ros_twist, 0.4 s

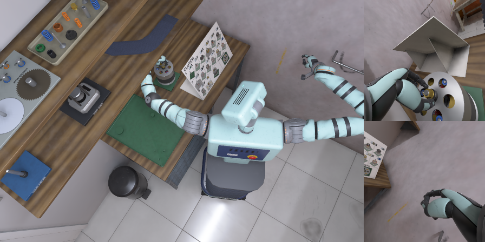R 441 -316 1163, 26 2 -97, 96 9 26, 0, tips 28 65 80, 24 92 102, 4 34 54. L 501 499 982, 0 -1 -100, -56 83 0, 14, tips 11 -21 104, 15 -58 105, 6 -37 58. Base. Camera -359 153 2351, 33 12 -93, 12 -99 -8

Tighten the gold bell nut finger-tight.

right_twist: {linear: {x: -0.001, y: 0.001, z: 0.001}, angular: {x: 0.00, y: 0.00, z: 0.00}}
right_gripper: {position: 0.000}
right_thumb: {thumb_x: 0.000, thumb_y: 0.000, thumb_z: 0.000}
right_index: {index_x: 0.000, index_y: 0.000, index_z: 0.000}
right_middle: {middle_x: 0.000, middle_y: 0.000, middle_z: 0.000}
left_twist: {linear: {x: -0.003, y: 0.000, z: 0.000}, angular: {x: 0.01, y: 0.01, z: 1.75}}
left_gripper: {position: 0.014}
left_thumb: {thumb_x: 0.000, thumb_y: 0.000, thumb_z: 0.000}
left_index: {index_x: -0.004, index_y: 0.003, index_z: 0.000}
left_middle: {middle_x: 0.000, middle_y: 0.001, middle_z: 0.006}
cmd_vel: {linear: {x: 0.000, y: 0.000}, angular: {z: 0.000}}
